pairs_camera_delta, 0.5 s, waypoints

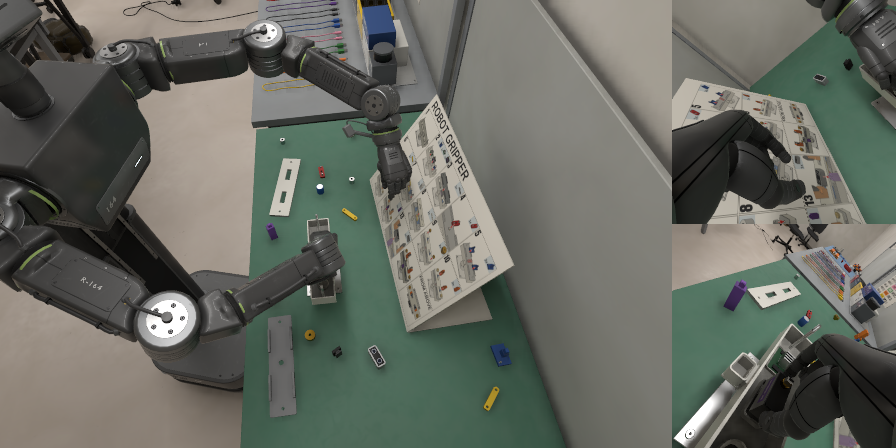R -38 82 943, 6 56 83, -12 -82 56, 23, tips 13 15 104, 12 63 105, 6 38 52, -9 36 47, -18 35 43. L 122 -79 905, 6 56 83, -30 -78 55, 12, tips 13 -22 105, 13 -56 106, 5 -36 62, -8 -33 56, -18 -33 50. Base. Camera 912, -7 -56 -83

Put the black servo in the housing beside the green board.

R: position x=+1 y=+7 z=+8 rotation rx=+0.0 ry=+0.6 rz=+0.7 grip=-15 thumb thumb_x=+0 thumb_y=+9 thumb_z=-2 index index_x=+2 index_y=-9 index_z=-2 middle middle_x=+0 middle_y=+0 middle_z=+1 ring ring_x=+0 ring_y=-1 ring_z=+0 little little_x=+1 little_y=-1 little_z=+1 | L: position x=+0 y=+0 z=+0 rotation rx=-0.1 ry=+0.2 rz=+0.1 grip=+1 thumb thumb_x=+0 thumb_y=+0 thumb_z=+0 index index_x=+0 index_y=+0 index_z=+0 middle middle_x=+0 middle_y=+0 middle_z=-1 ring ring_x=+0 ring_y=+0 ring_z=+0 little little_x=+0 little_y=-1 little_z=-1 | base forward=+0 left=+0 turn_left=+0.0
